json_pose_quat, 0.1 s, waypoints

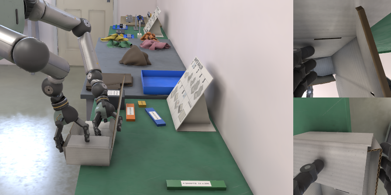R 423 -106 88, 36 4 -93, -92 -13 -37, 84, tips 0 -38 147, 23 64 146, 0 63 146, -23 63 146. L 506 102 45, 39 -77 -50, 92 33 20, 69, tips 0 39 145, 23 -49 145, 0 -48 147, -23 -48 147. Base. Camera 831 -1364 758, -11 93 -35, 99 13 4
{"right": {"position": [0.423, -0.106, 0.088], "rotation": [0.136, -0.742, 0.644, -0.127], "gripper": 0.084, "thumb": [0.000, -0.038, 0.147], "index": [0.023, 0.064, 0.146], "middle": [0.000, 0.063, 0.146], "ring": [-0.023, 0.063, 0.146]}, "left": {"position": [0.506, 0.102, 0.045], "rotation": [0.452, 0.538, 0.680, -0.209], "gripper": 0.069, "thumb": [0.000, 0.039, 0.145], "index": [0.023, -0.049, 0.145], "middle": [0.000, -0.048, 0.147], "ring": [-0.023, -0.048, 0.147]}, "base": [0.000, 0.000, 0.000]}

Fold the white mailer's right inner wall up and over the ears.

{"right": {"position": [0.435, -0.105, 0.087], "rotation": [0.133, -0.740, 0.647, -0.125], "gripper": 0.096, "thumb": [0.000, -0.053, 0.147], "index": [0.023, 0.063, 0.146], "middle": [0.000, 0.063, 0.147], "ring": [-0.023, 0.063, 0.147]}, "left": {"position": [0.504, 0.105, 0.035], "rotation": [0.454, 0.539, 0.681, -0.198], "gripper": 0.066, "thumb": [0.000, 0.035, 0.145], "index": [0.023, -0.048, 0.148], "middle": [0.000, -0.047, 0.147], "ring": [-0.023, -0.047, 0.147]}}
